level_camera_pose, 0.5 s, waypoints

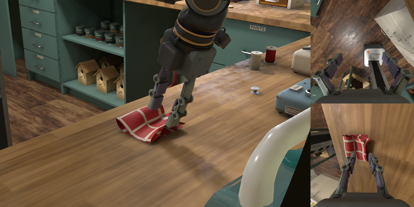R 23 287 666, -25 93 26, 64 36 -68, 37. L 132 245 1322, 0 100 0, 3 0 -100, 106. Camera 343, 1 39 92, 100 -2 0
R506572416475593526564536432037 L533561581500600500503500400106

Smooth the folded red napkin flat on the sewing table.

R503566419497599516517516403044
